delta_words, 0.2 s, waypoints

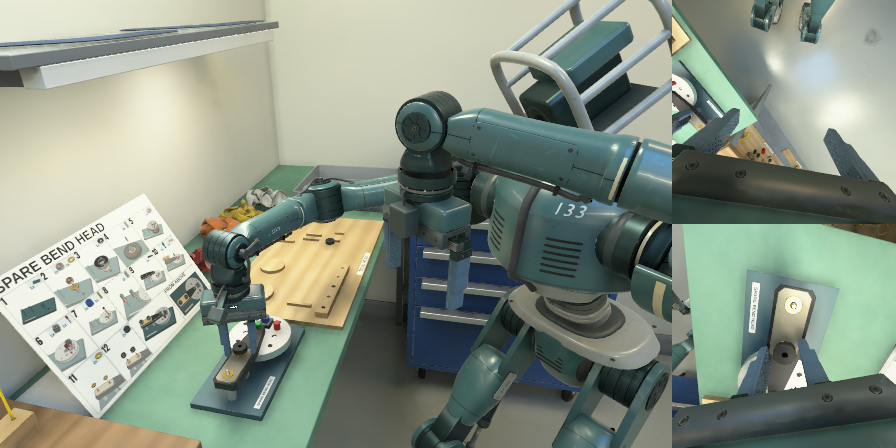R -203 578 693, -1 100 -1, -99 -1 -16, 36. L 101 335 529, 0 100 0, 53 0 -85, 110. Base. Camera 662, -2 43 90, 100 4 0

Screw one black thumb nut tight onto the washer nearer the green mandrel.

R up 1 ccw 28 L right 0 B500500500
